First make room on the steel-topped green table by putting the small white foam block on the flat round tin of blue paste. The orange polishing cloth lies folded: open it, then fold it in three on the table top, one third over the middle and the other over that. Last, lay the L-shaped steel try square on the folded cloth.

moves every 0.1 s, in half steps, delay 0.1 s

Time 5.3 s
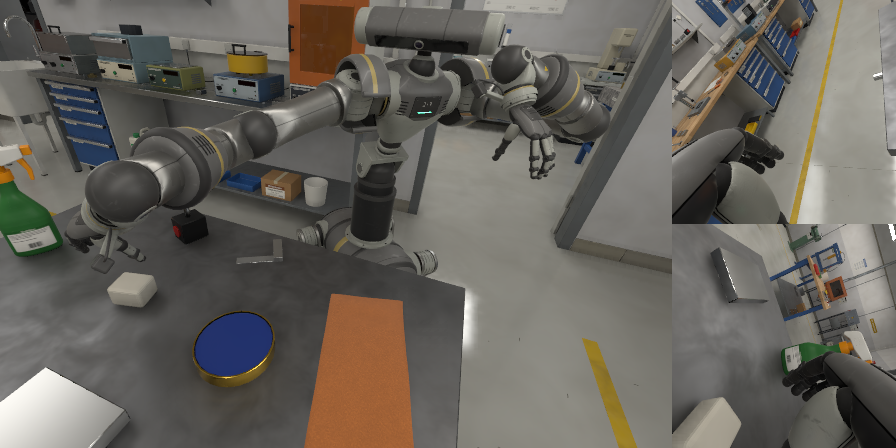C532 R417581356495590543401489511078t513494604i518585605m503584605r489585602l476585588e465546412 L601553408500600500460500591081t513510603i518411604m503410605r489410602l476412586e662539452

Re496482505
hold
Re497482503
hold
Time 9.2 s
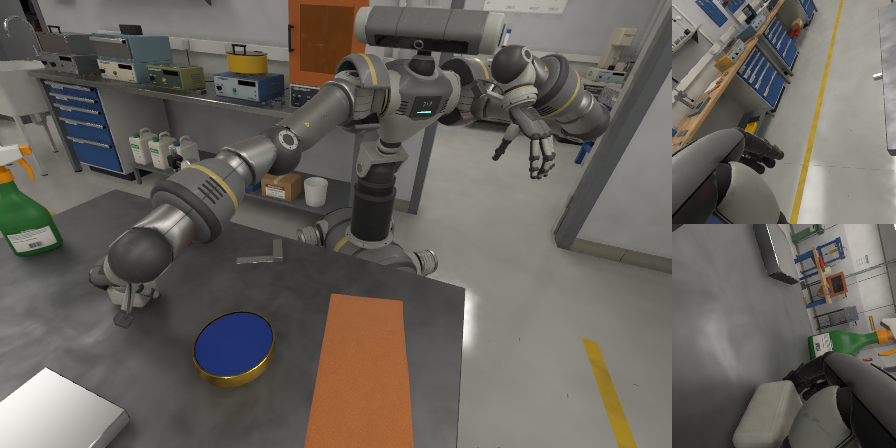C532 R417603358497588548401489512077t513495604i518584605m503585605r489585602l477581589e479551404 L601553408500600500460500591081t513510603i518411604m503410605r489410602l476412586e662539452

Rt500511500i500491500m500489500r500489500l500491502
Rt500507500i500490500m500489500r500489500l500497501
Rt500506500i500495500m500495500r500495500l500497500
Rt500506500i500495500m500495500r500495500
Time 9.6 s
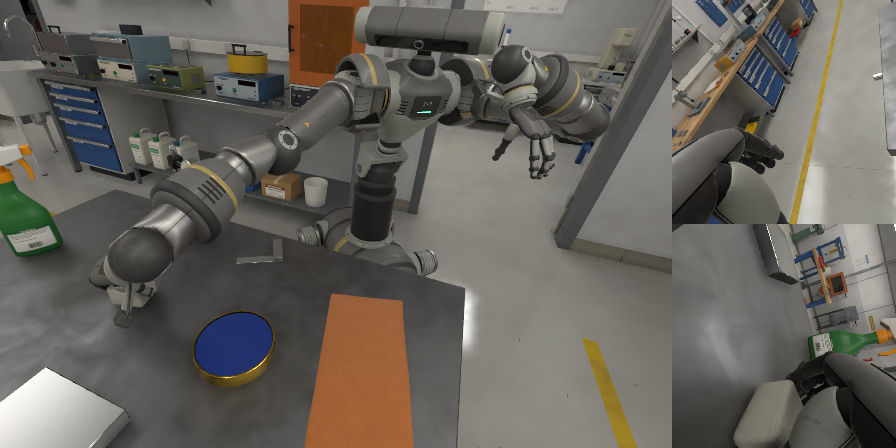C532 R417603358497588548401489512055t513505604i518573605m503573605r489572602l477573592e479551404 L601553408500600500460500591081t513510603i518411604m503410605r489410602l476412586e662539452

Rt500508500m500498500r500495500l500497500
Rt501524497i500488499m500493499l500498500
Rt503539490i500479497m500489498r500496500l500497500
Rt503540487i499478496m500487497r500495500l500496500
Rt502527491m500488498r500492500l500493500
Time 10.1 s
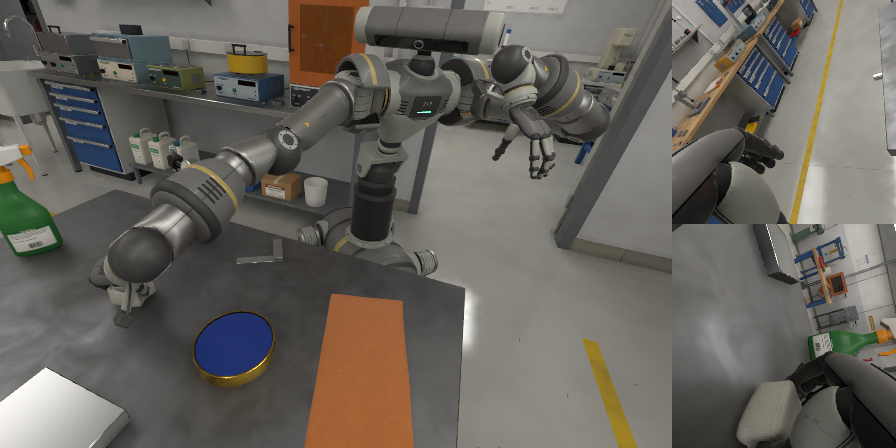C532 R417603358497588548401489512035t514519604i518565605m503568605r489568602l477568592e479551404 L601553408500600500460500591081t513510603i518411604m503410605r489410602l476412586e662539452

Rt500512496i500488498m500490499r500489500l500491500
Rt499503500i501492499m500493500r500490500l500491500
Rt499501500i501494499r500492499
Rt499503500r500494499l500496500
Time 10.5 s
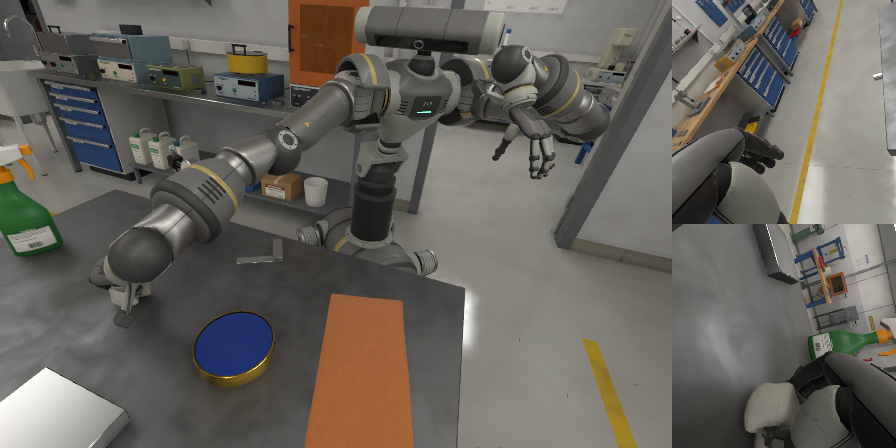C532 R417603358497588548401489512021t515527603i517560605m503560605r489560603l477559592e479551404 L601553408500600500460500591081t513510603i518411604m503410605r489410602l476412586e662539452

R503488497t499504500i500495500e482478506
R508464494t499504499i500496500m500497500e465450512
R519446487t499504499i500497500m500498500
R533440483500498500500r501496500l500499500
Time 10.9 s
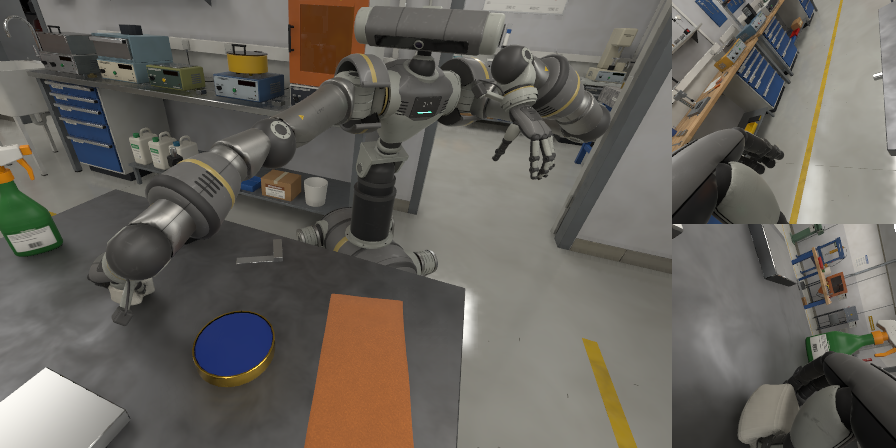C532 R418600357497588548401489512028t514519605i518560605m503559605r489556602l477555592e475546405 L601553408500600500460500591081t513510603i518411604m503410605r489410602l476412586e662539452

R552450474500494500500t499506499
R571470467500490500500t499506499
R585486460500488500500r500497499
R590494457500486500500
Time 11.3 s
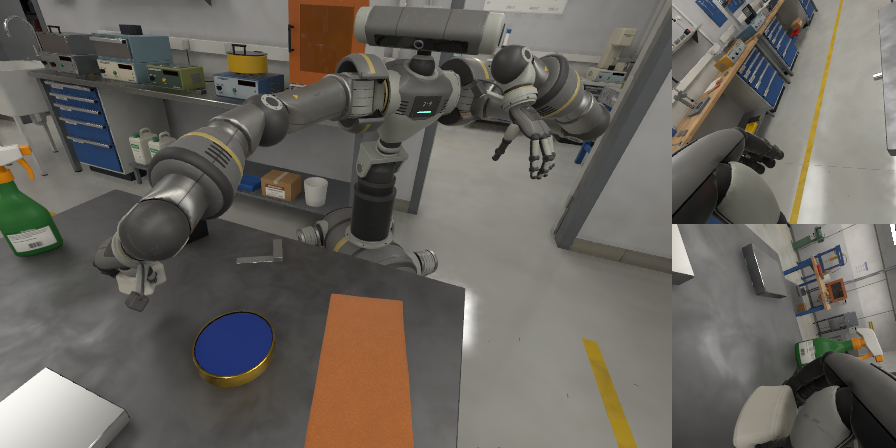C532 R429589352494588548401489508032t514515605i518560606m503559605r490555603l477554592e473537405 L601553408500600500460500591081t513510603i518411604m503410605r489410602l476412586e662539452

R593498456501486498500i500497500
R592500458501488498500
R590500457500488500500
R590500457500486500500t499507499
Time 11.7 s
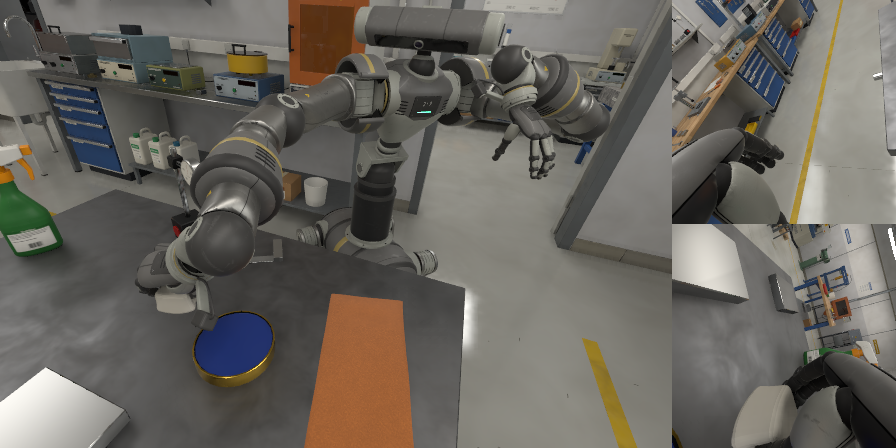C532 R449588342490588547401490498034t513514605i518561606m503559605r489555603l477554592e482536400 L601553408500600500460500591081t513510603i518411604m503410605r489410602l476412586e662539452

R586504458500486500500
R575512465500488500500
R553522475500492500500
R525532487
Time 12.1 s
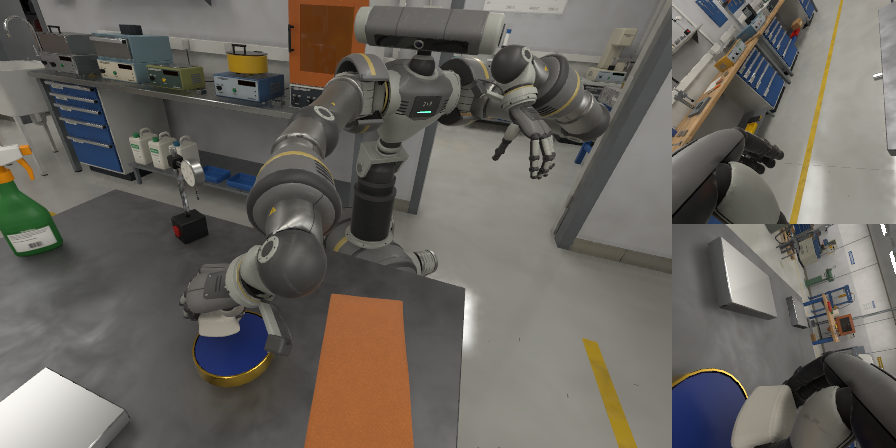C532 R468590333485588546401489488034t513513605i518561606m503559605r489555603l477554592e498540395 L601553408500600500460500591081t513510603i518411604m503410605r489410602l476412586e662539452

R505530497
Ri500497499
R500502500
R500500500
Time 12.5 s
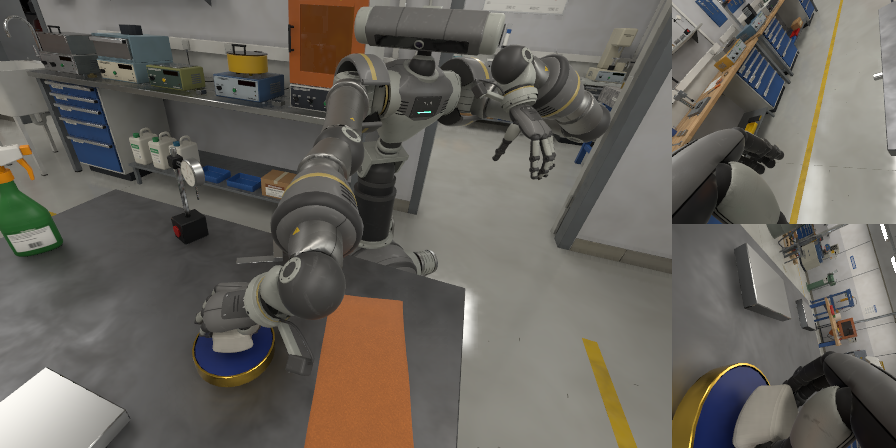C532 R471595331484588546401490486035t513513605i518561606m503559605r489555603l477554592e508547394 L601553408500600500460500591081t513510603i518411604m503410605r489410602l476412586e662539452

hold
hold
hold
R500504500e513510500
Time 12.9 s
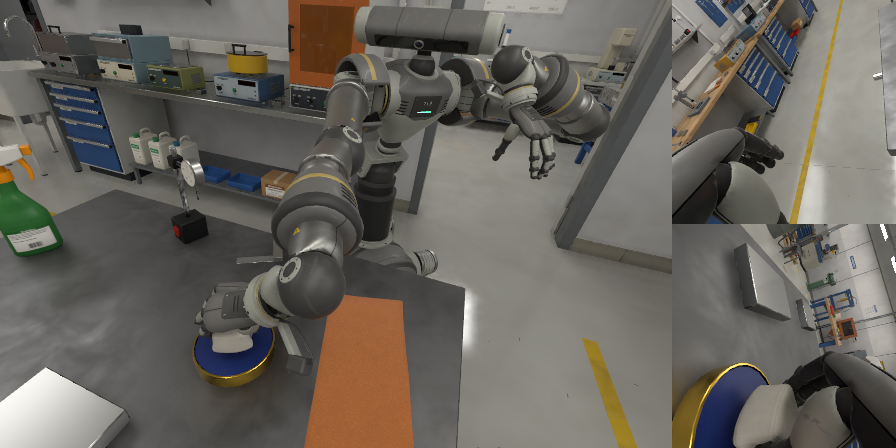C532 R471595331484588545401489486035t513513605i518561606m503559605r489555603l477554592e509547394 L601553408500600500460500591081t513510603i518411604m503410605r489410602l476412586e662539452

R502510501e523520501
R502514501e509512502
R499512502e490500502
Re487496502
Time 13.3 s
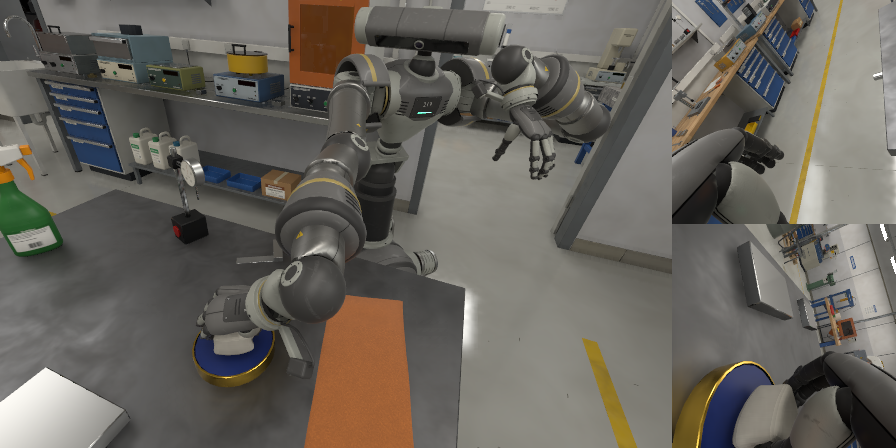C532 R471597331484588546401489486035t513513605i518561606m503559605r489555603l477554592e511549394 L601553408500600500460500591081t513510603i518411604m503410605r489410602l476412586e662539452

R500502500
hold
hold
hold
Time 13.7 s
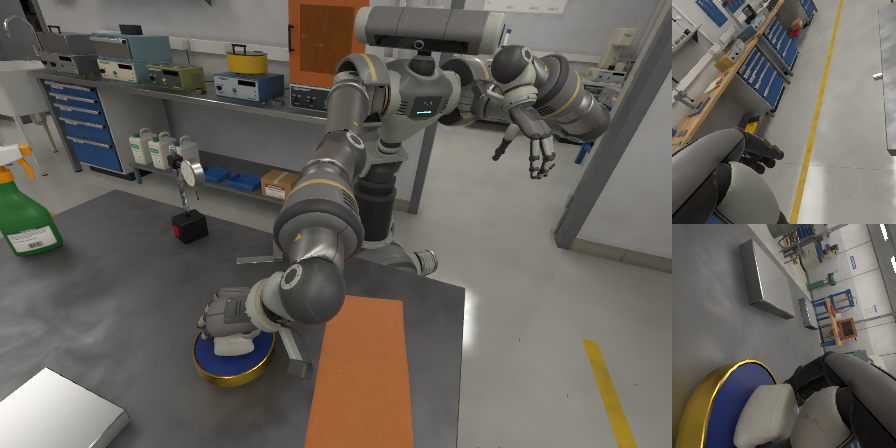C532 R471598332484588546402489486035t513513605i518561606m503559605r489555603l477554592e510549394 L601553408500600500460500591081t513510603i518411604m503410605r489410602l476412586e662539452

hold
Rt499505500i500499500m500501500r500501500l500503500
Rt499493502i500511502m500513502r500514502l499515500
Rt499481500i500520501m500522502r500524502l498527497
Rt500480498i500521499m501525500r501525500l500525496
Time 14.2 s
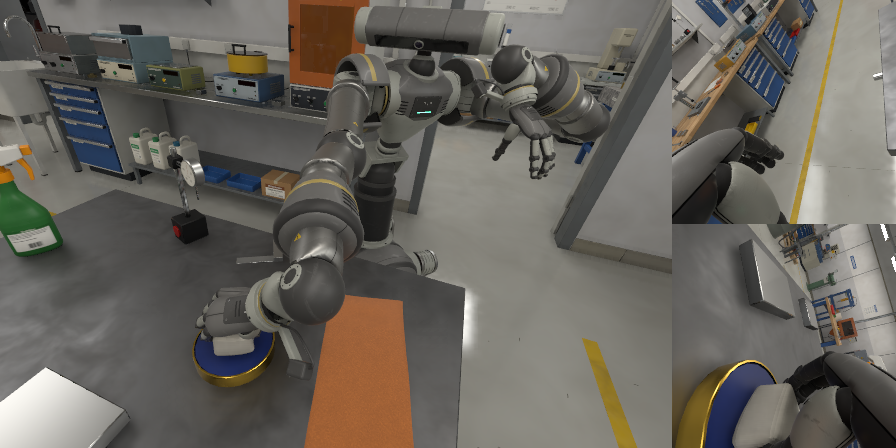C532 R471598332484588545401489486048t513507606i518569607m503567607r489564604l476563593e510549394 L601553408500600500460500591081t513510603i518411604m503410605r489410602l476412586e662539452

Rt500482496i500518496m501519497r501520498l500518494
Rt500491497i500509497r500514497l501509495
Rt500497499m500503499r500507498
hold
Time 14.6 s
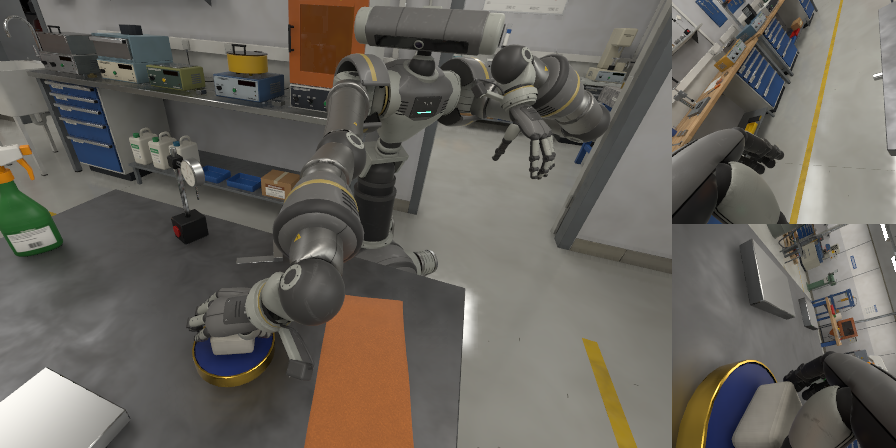C532 R471598332484588546401489486081t512488603i518587605m504590605r490589603l476585587e510549394 L601553408500600500460500591081t513510603i518411604m503410605r489410602l476412586e662539452

hold
Ri500503499
hold
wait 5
R500486497e492488501
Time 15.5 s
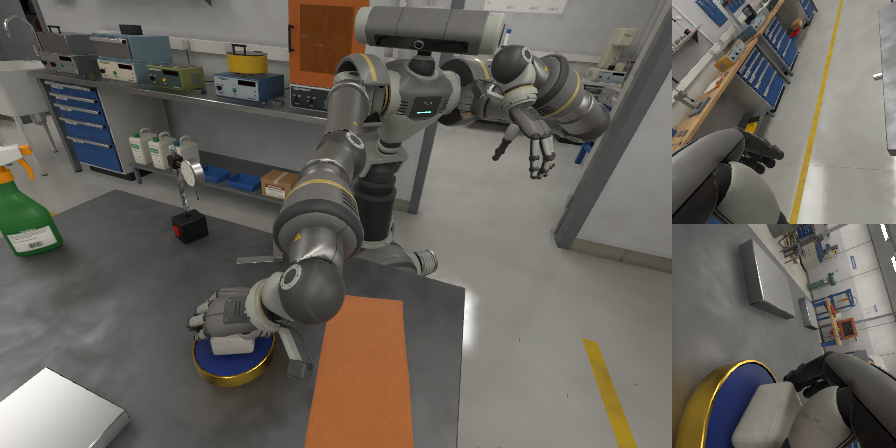C532 R471598332484588545401489486081t513489603i518588605m504589606r490590602l477585587e510549394 L601553408500600500460500591081t513510603i518411604m503410605r489410602l476412586e662539452

R500462497e467458498
R503452500497498500500e435432505
R511460509494494498500
R519470514491492495500
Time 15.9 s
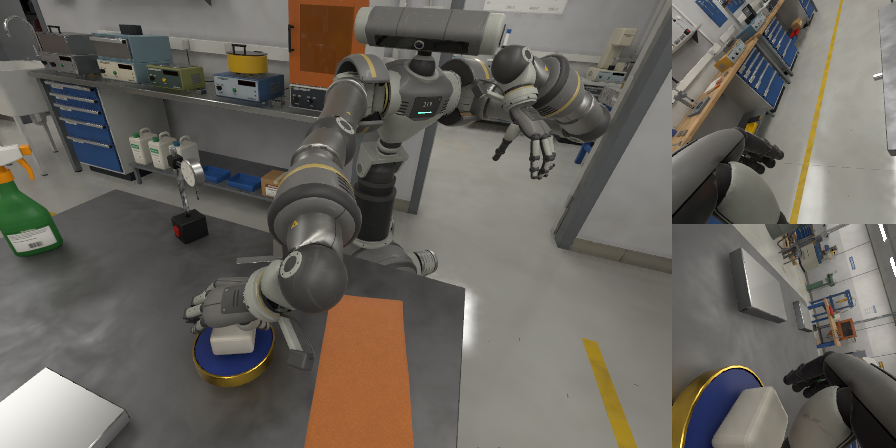C532 R471591331484588545402489486081t513489603i518588605m504589606r490590602l477585587e502540394 L601553408500600500460500591081t513510603i518411604m503410605r489410602l476412586e662539452

R524476512491492495500
R531480516488488495500
R542490525481482491500
R551496533476478488500
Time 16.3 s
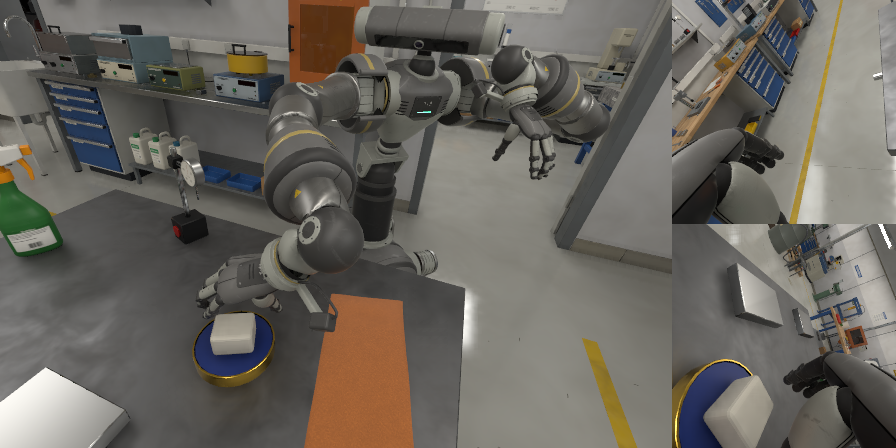C532 R477586334484592536403491479081t513489603i518588605m504589606r490590602l477585587e487529399 L601553408500600500460500591081t513510603i518411604m503410605r489410602l476412586e662539452

R555500534478476486500
R556508533478478486500
R555518532478478483500
R550530530480478483500e462508525
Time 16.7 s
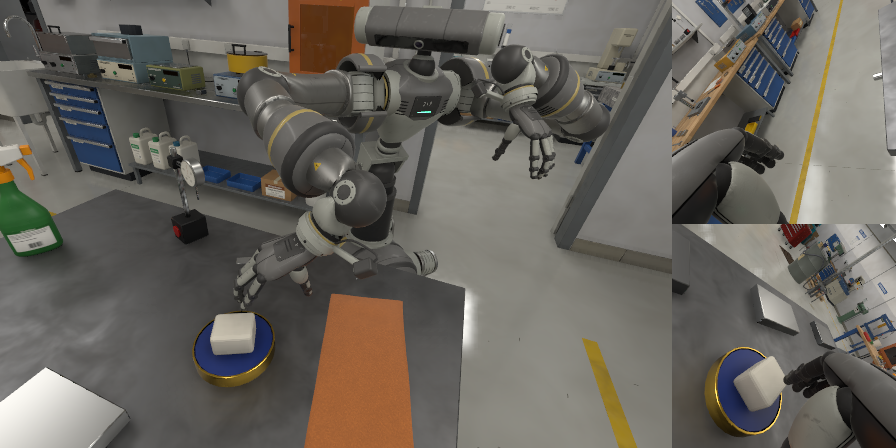C532 R488586341488598516407495464081t513489603i518588605m504589606r490590602l477585587e472526407 L601553408500600500460500591081t513510603i518411604m503410605r489410602l476412586e662539452

R543546527482482484500e474510517
R532554518488486487500
R518556510494492492500
R509550505495496496500
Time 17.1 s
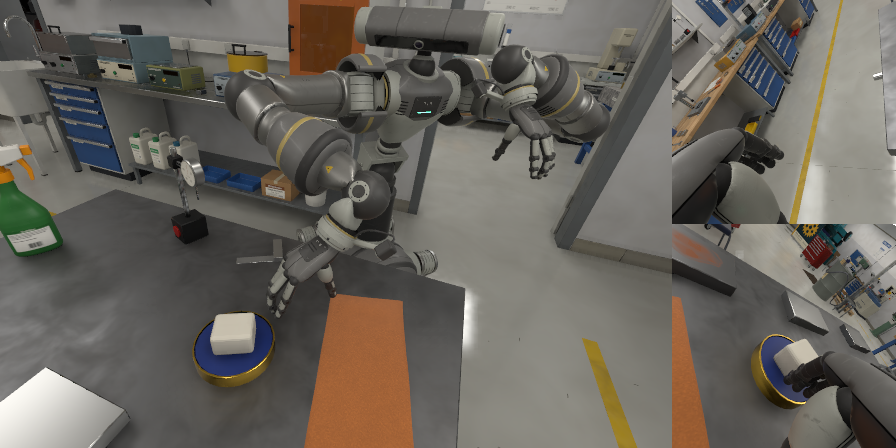C532 R498595346498600502412499452081t513489603i518588605m504589606r490590602l477585587e466529411 L601553408500600500460500591081t513510603i518411604m503410605r489410602l476412586e662539452

R503544503
R500532500
hold
R500502500
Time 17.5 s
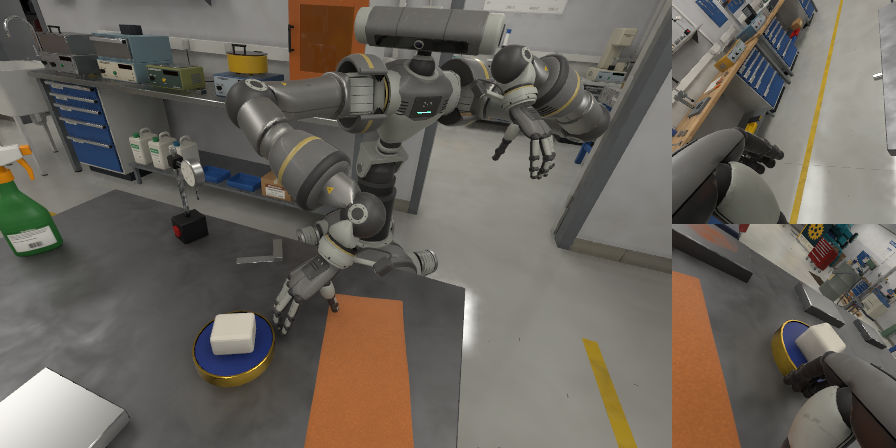C532 R499605346500600500413500450081t513489603i518588605m504589606r490590602l477585587e466532410 L601553408500600500460500591081t513510603i518411604m503410605r489410602l476412586e662539452

hold
hold
R498500499
R493500496
R490500494
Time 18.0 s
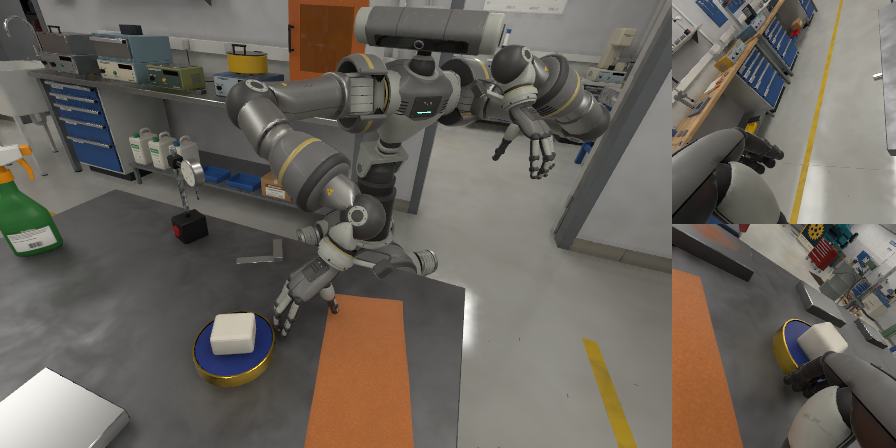C532 R499605346500600500413500450081t513489603i518588605m504589606r490590602l477585587e466532410 L601553408500600500460500591081t513510603i518411604m503410605r489410602l476412586e662539452

R490500494
R491500495
R491500495
R490500494m500502499
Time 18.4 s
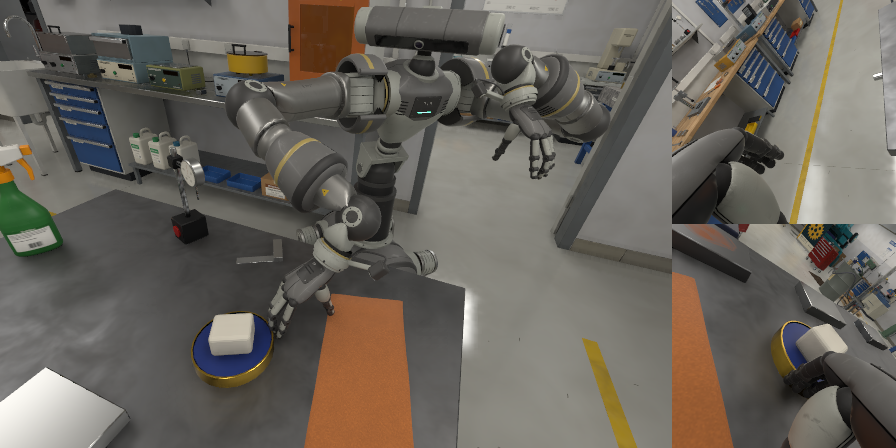C532 R497605345500600500413500450081t513489603i518588605m504588606r490590602l477585587e466533410 L601553408500600500460500591081t513510603i518411604m503410605r489410602l476412586e662539452

R490502494
R490502494
R488500495
R488500495
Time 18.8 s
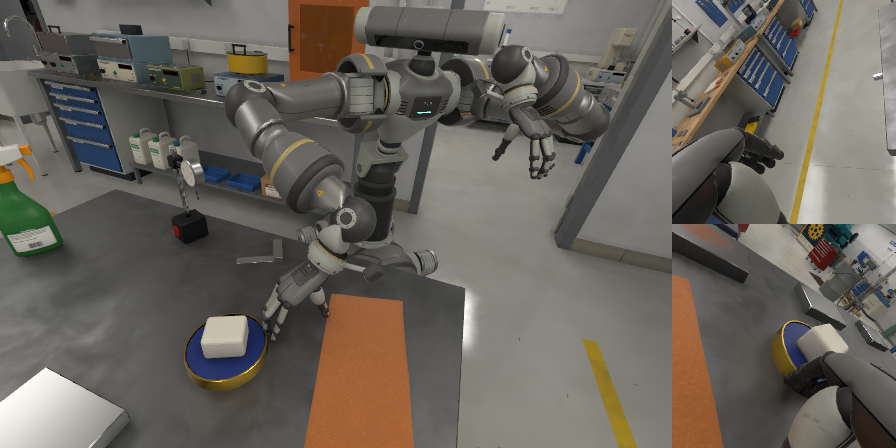C532 R495605344500600500413500450081t513489603i518588605m504589605r490590602l477585587e465533411 L601553408500600500460500591081t513510603i518411604m503410605r489410602l476412586e662539452

R490500494m500502499
R490500494m499502500
R490500494
R490500494e500494500
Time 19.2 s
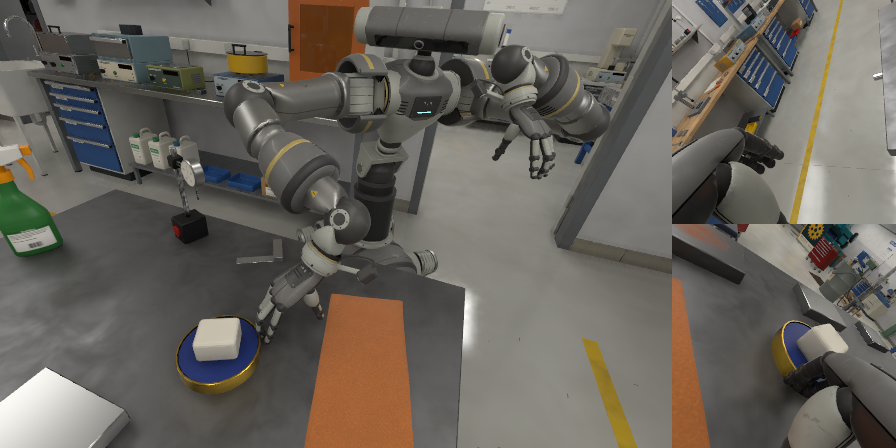C532 R493605342500600500413500450081t513489603i518588605m503590605r490590602l477585587e465533411 L601553408500600500460500591081t513510603i518411604m503410605r489410602l476412586e662539452

R491500495m500501500
R493500496
R494500498
hold
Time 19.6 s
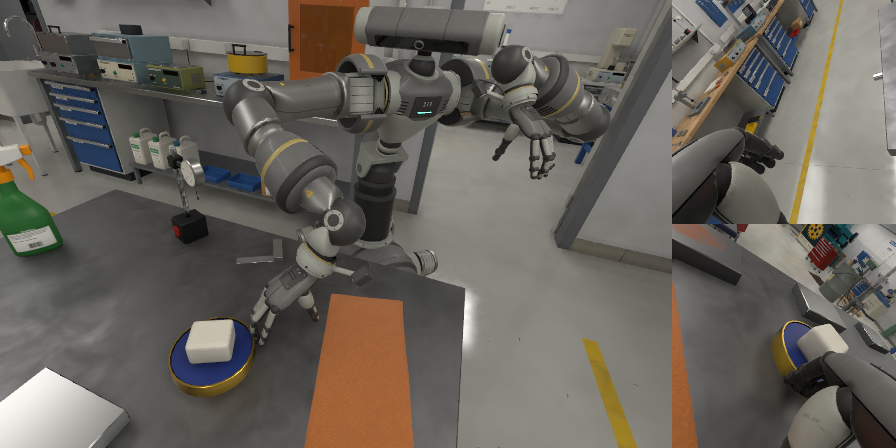C532 R491605341500600500413500450081t513489603i518588605m503590605r490590602l477585587e464533411 L601553408500600500460500591081t513510603i518411604m503410605r489410602l476412586e662539452

hold
R516482506500506500500m501501500
R533466510500512500500
R548470502500520500500m500499500
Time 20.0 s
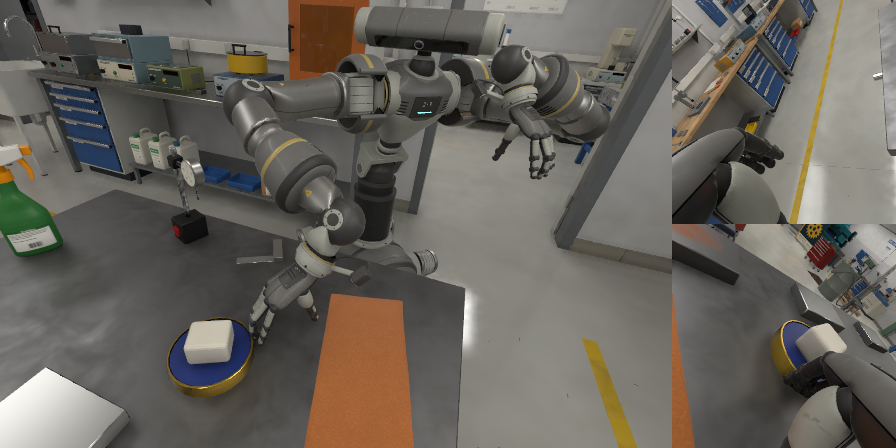C532 R492604342500600500412500452081t513489603i518588605m503591605r490590602l477585587e465532411 L601553408500600500460500591081t513510603i518411604m503410605r489410602l476412586e662539452

R555484489501528498500
R555496479501532498500
R553498472500532500500
R552500474500532500500e579500460
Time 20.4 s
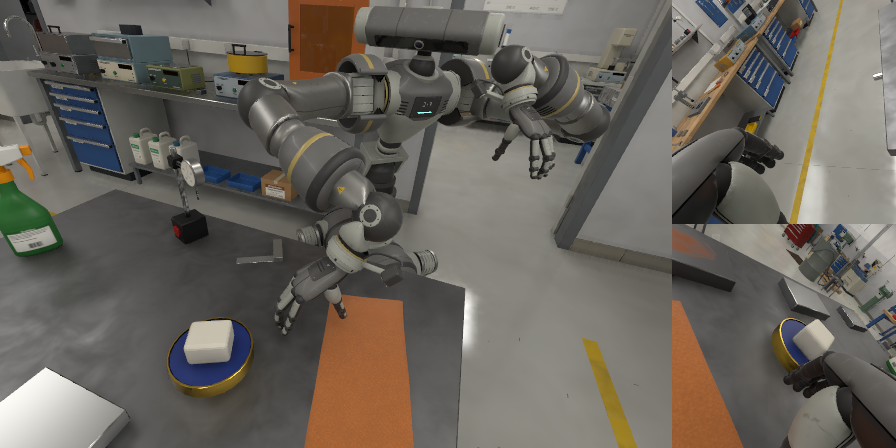C532 R503599340501600500405501470081t513489603i518588605m503590605r490590602l476585587e475531404 L601553408500600500460500591081t513510603i518411604m503410605r489410602l476412586e662539452

R552500474500532500500
R552502474500532500500
R550504472500532500500
R545510475500526500500
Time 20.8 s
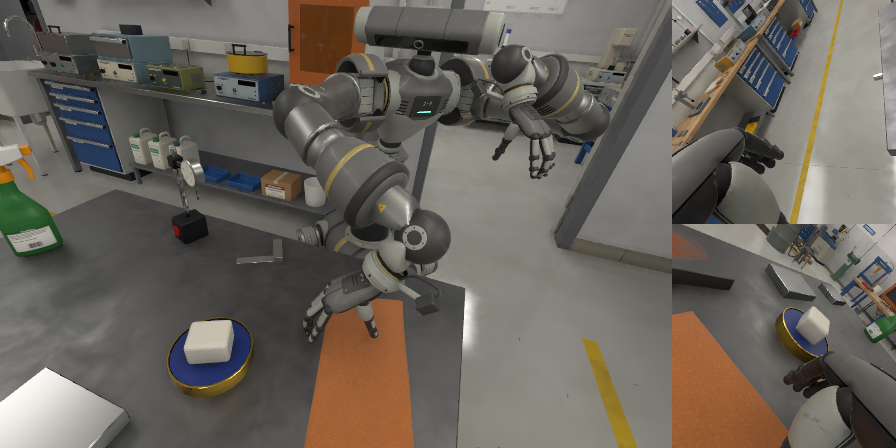C532 R514599334500600500400500494081t513489603i518588605m503590605r490590602l476585587e493532396 L601553408500600500460500591081t513510603i518411604m503410605r489410602l476412586e662539452

R536518483499520502500
R519526490499512502500
R507530495500504500500
R500520500
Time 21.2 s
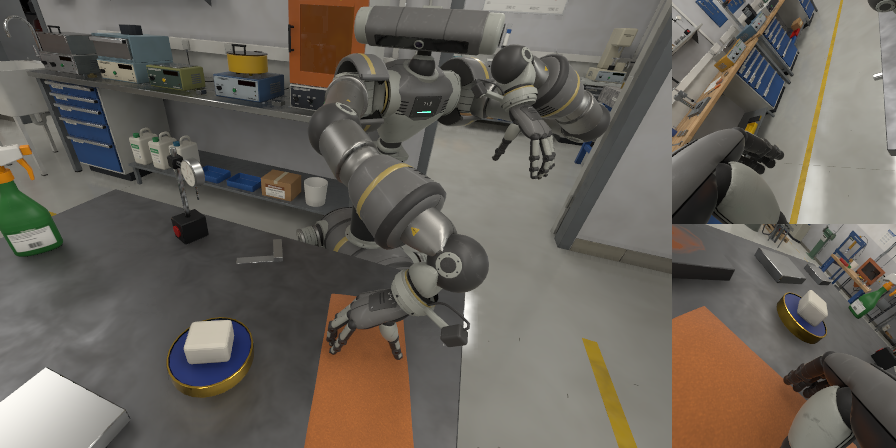C532 R522603330500600500401500510081t513489603i518588605m503590605r490590602l476585587e507538393 L601553408500600500460500591081t513510603i518411604m503410605r489410602l476412586e662539452

hold
hold
hold
hold
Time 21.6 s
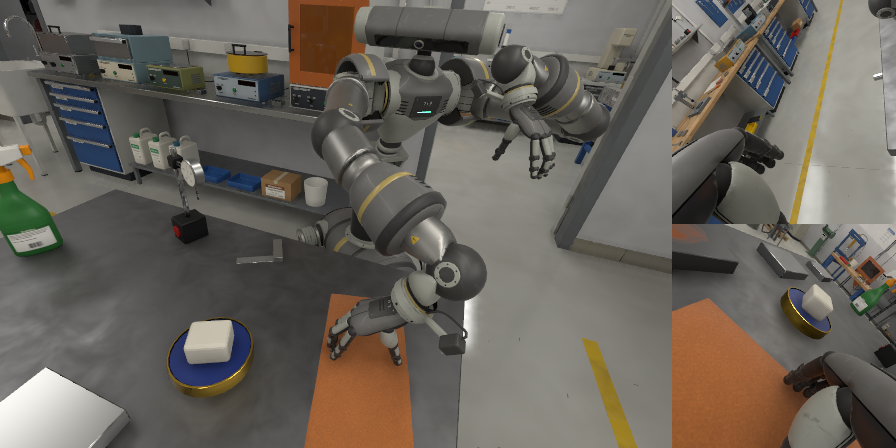C532 R522606330500600500401500510081t513489603i518588605m503590605r490590602l476585587e507539393 L601553408500600500460500591081t513510603i518411604m503410605r489410602l476412586e662539452

hold
R500502500
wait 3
R500502500
hold
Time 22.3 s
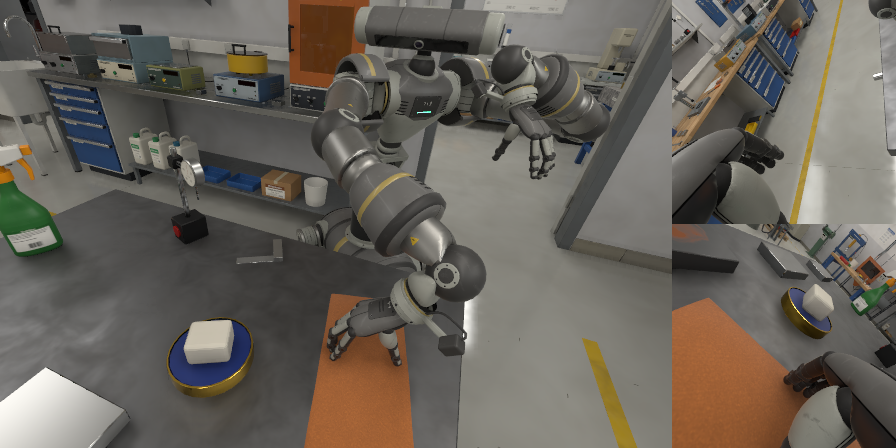C532 R522606330500600500401500510081t513489603i518588605m503590605r490590602l476585587e507539393 L601553408500600500460500591081t513510603i518411604m503410605r489410602l476412586e662539452

hold
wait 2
R500502500
hold
hold
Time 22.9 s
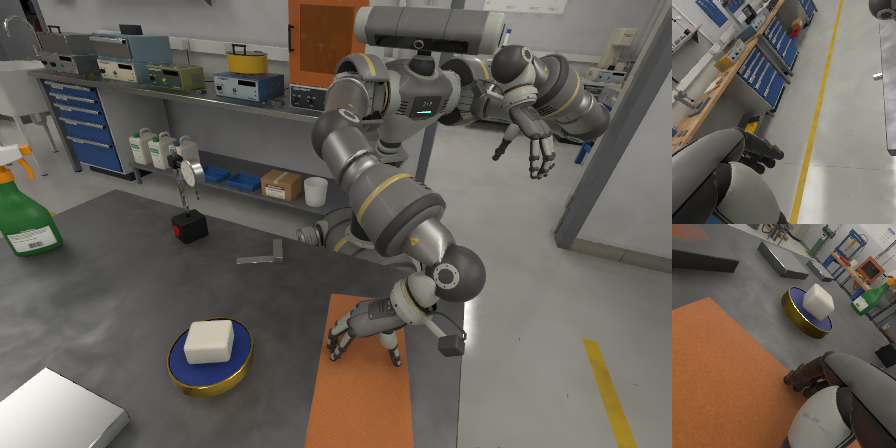C532 R522606330500600500401500510081t513489603i518588605m503590605r490590602l476585587e508539393 L601553408500600500460500591081t513510603i518411604m503410605r489410602l476412586e662539452

hold
R500502500
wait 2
R499502507500492503500
R497502516500482503500
R496502517500472503500t500501500
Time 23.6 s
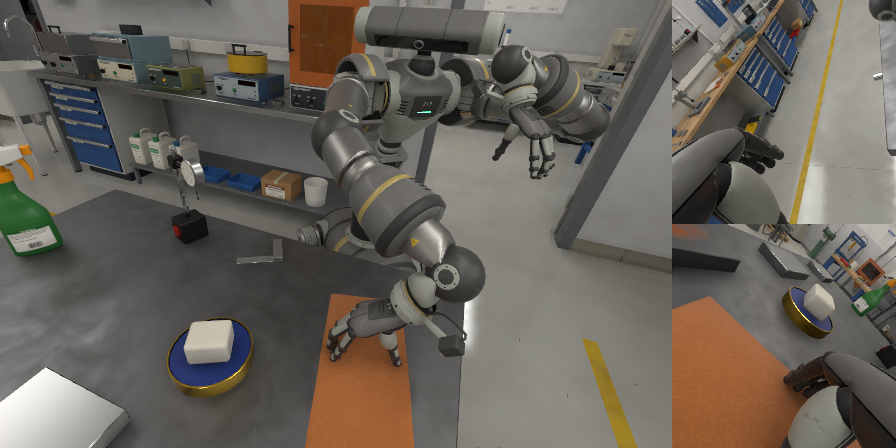C532 R522607330499600500400499508081t513489603i518588605m503590605r490590602l476585587e507539393 L601553408500600500460500591081t513510603i518411604m503410605r489410602l476412586e662539452

R496502517502468501500
R497502519500466500500
R496502520500466500500
R496502520500466500500t499502501
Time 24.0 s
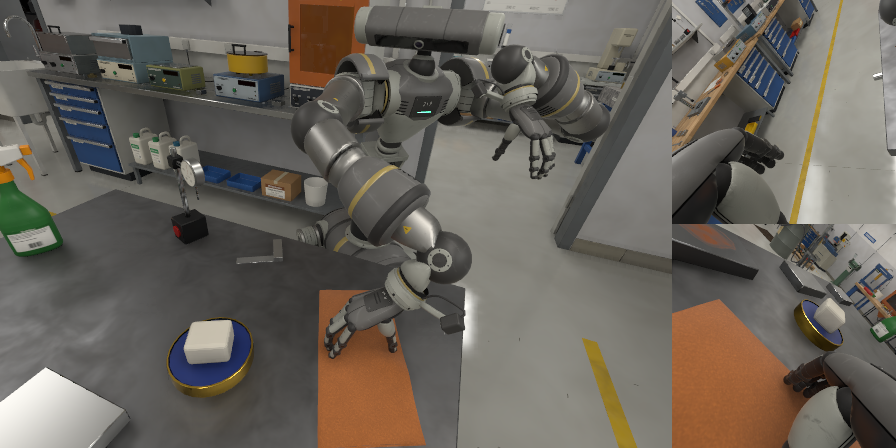C532 R521607334498600500401498485081t514489603i518588605m503590605r490590602l476586587e497536395 L601553408500600500460500591081t513510603i518411604m503410605r489410602l476412586e662539452

R496502517500464500500e463484513
R496502517502464501500
R496502517502466501500t498502500l500502499
R497502516500466500500t498502500
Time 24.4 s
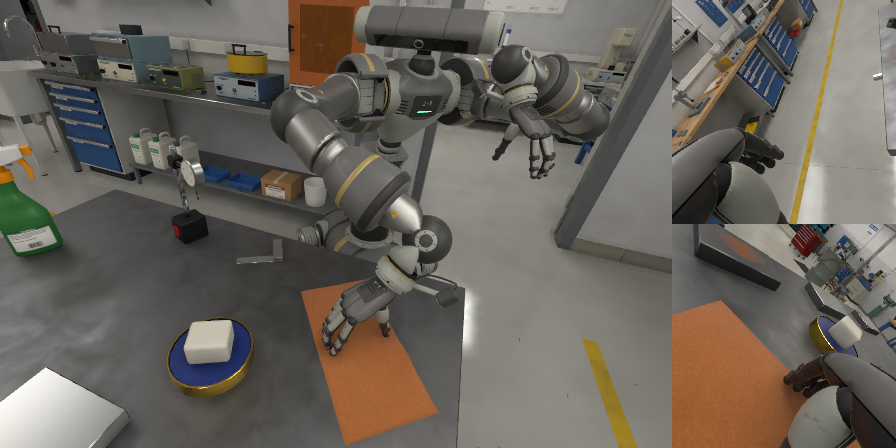C532 R520607339498600499409498459081t513489603i518588605m503590605r490590602l476586587e488533398 L601553408500600500460500591081t513510603i518411604m503410605r489410602l476412586e662539453

R497502516499466502500
R497502516499466502500
R495502515500466500500
R495502512500466500500
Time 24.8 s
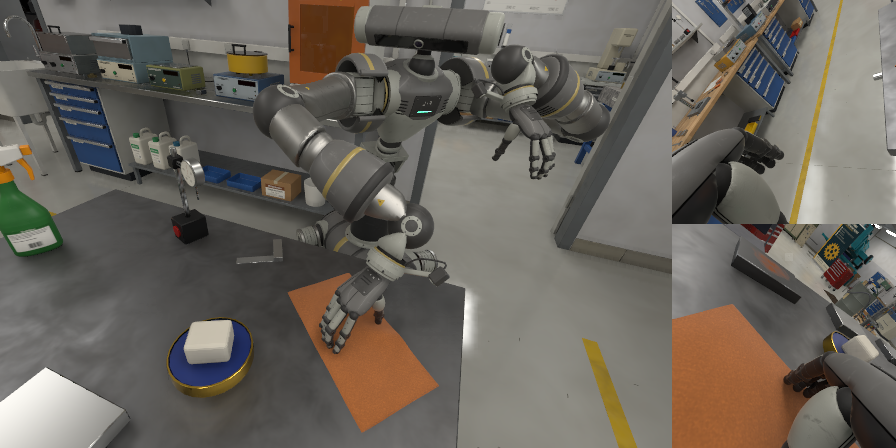C532 R520607342498600499423498437081t512490603i518588605m503590605r490590602l476588586e480532402 L601553408500600500460500591081t513510603i518411604m503410605r489410602l476412586e662539453

R497502513500466500500e469494518
R498502511499466502500e467492519
R496502510499464502500t500501500
R496502510500464500500
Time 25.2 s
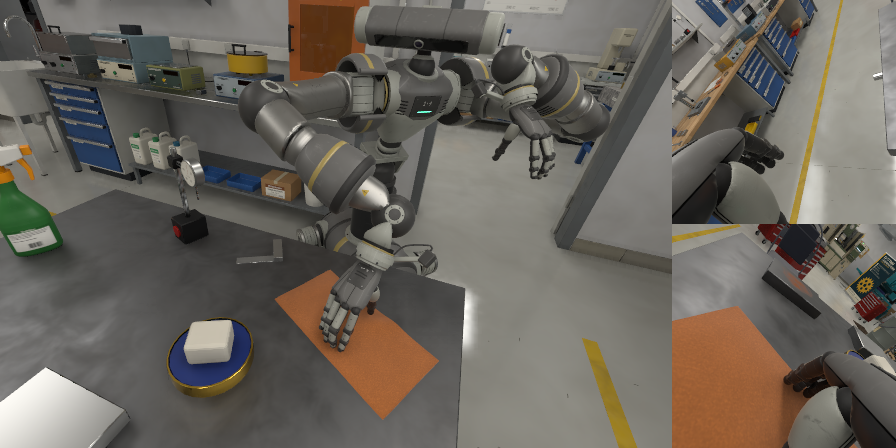C532 R519607345499600498442498419081t512490603i518588605m503590605r490590602l476588586e473531406 L601553408500600500460500591081t513510603i518411604m503410605r489410602l476412586e662539452

R495502509500466500500t500502500e465514525
R495502509500466500500t500503500
R496502507500468500500
R498502506499472502500
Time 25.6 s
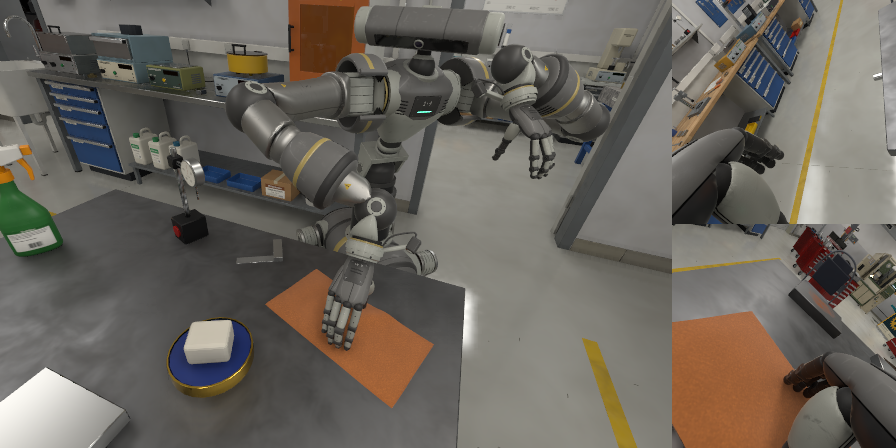C532 R519607347499600498465498406081t513492603i518588605m503590605r490590602l476588586e465533411 L601553408500600500460500591081t513510603i518411604m503410605r489410602l476412586e662539453

R498502506499480502500
R497502503500490500500
Rt499501501
hold
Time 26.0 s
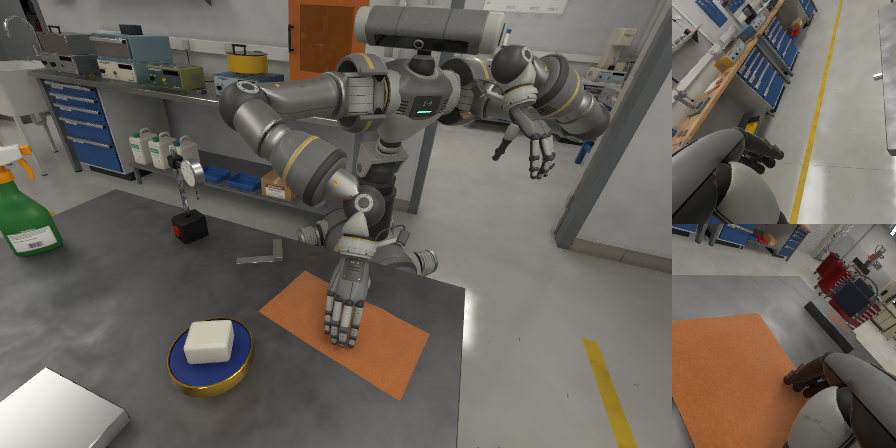C532 R518607349499600498480498402081t514494603i518588605m503590605r490590602l476588586e461534414 L601553408500600500460500591081t513510603i518411604m503410605r489410602l476412586e662539453

hold
Rt499500500
hold
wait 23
R503504505500490500500
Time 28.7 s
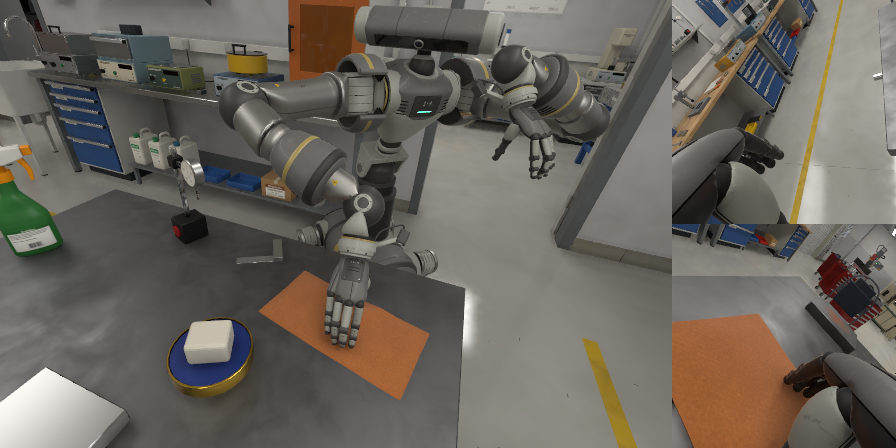C532 R518607348499600498480498402081t513493603i518588605m503590605r490590602l476588586e461534414 L601553408500600500460500591081t513510603i518411604m503410605r489410602l476412586e662539452

R508506509503478500500
R508506512503472500500
R507506514500466500500
R505506515500464500500
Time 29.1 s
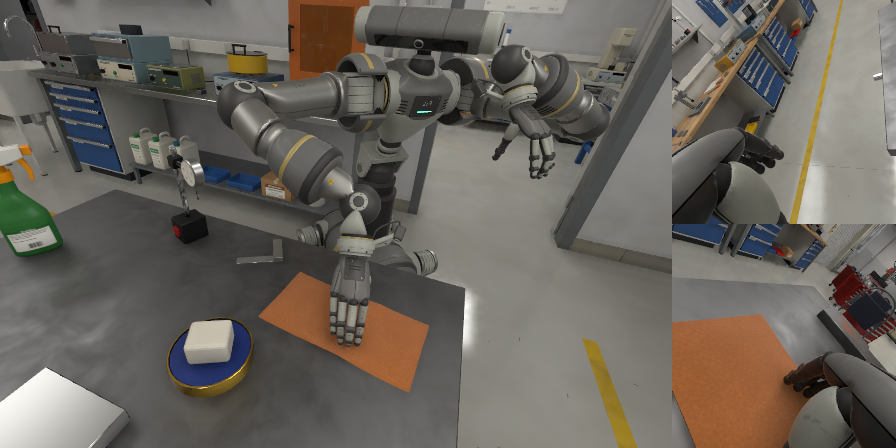C532 R520607350500600500494500400081t513494603i518588605m503591605r490590602l476588586e460534416 L601553408500600500460500591081t513510603i518411604m503410605r489410602l476412586e662539453

R504506514500464500500
R502506513500464500500m501499501
R500506513501464498500
R498506511501464498500m501498501
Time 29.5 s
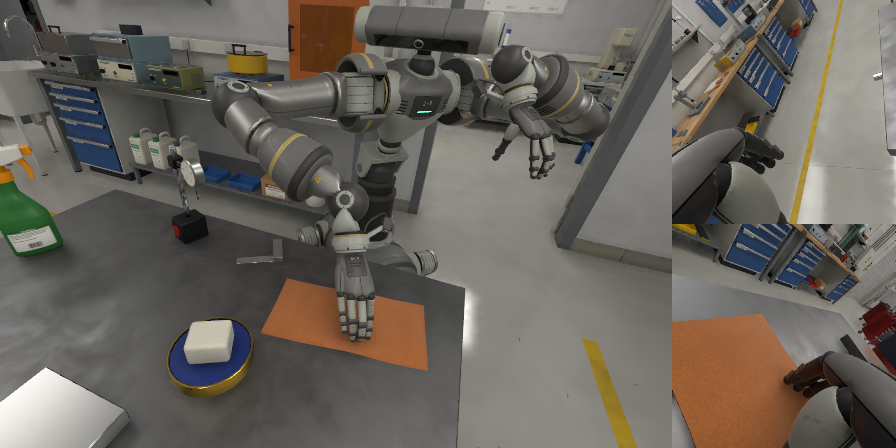C532 R521607353500600499521499402081t513494603i518588605m503591605r490590602l476588586e456535420 L601553408500600500460500591081t513510603i518411604m503410605r489410602l476412586e662539453

R495506509500464500500
R494508510502464501500t501500500
R492508509502464501500m501497500
R492508509501464498500
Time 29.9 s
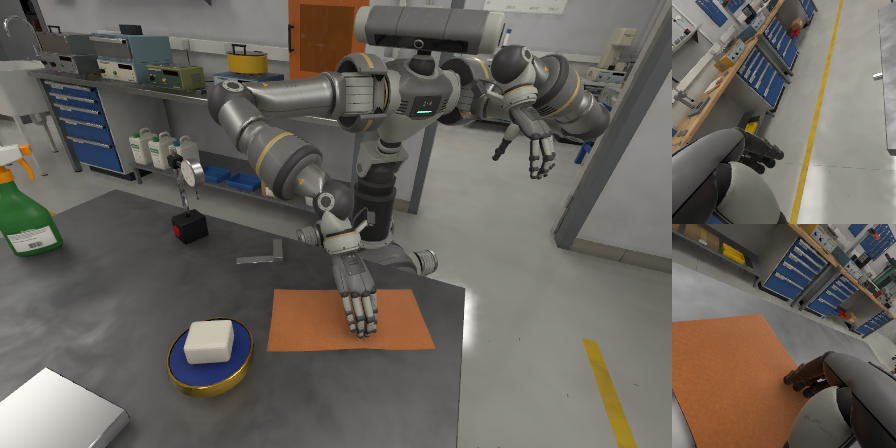C532 R521607355500600499547499412081t513494604i518588605m503591605r490590602l476588586e453536424 L601553408500600500460500591081t513510603i518411604m503410605r489410602l476412586e662539453

R492506509501464498500
R491506508502464501500t499500500
R492506506502464501500
R495506506500470500500
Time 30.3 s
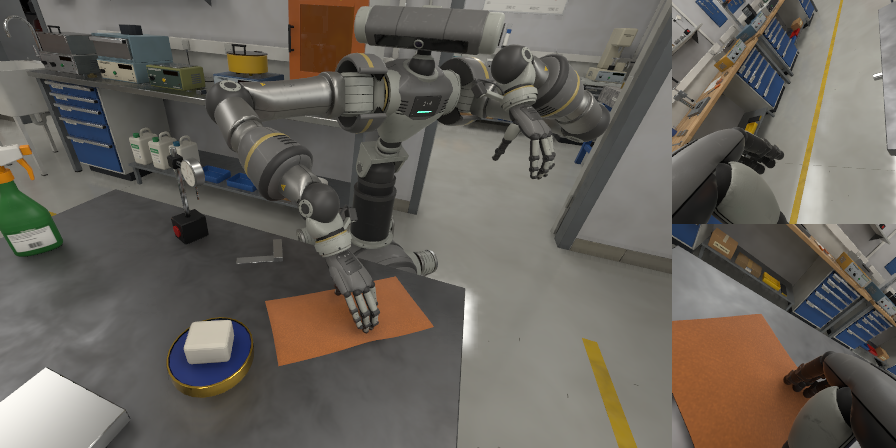C532 R519607357500600499569500428081t514493603i518588605m504589605r490590602l476588586e451536426 L601553408500600500460500591081t513510603i518411604m503410605r489410602l476412586e662539453

R495506506500478500500t498501500
R496506505501488498500
R497506500m500499501
hold
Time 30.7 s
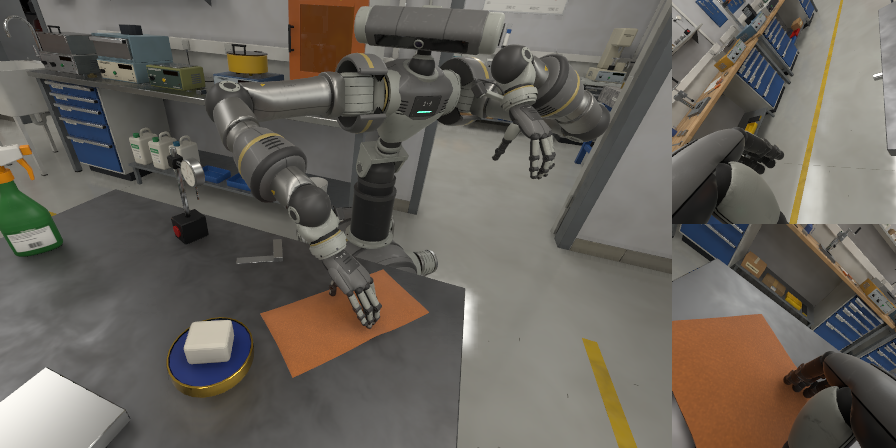C532 R518607358501600499581499441081t513493603i518588605m504589605r490590602l476588586e450536426 L601553408500600500460500591081t513510603i518411604m503410605r489410602l476412586e662539452

hold
hold
R497506500502500501500
hold
Rm500500501
hold
Rm499500500
Rt499500500
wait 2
R498506499
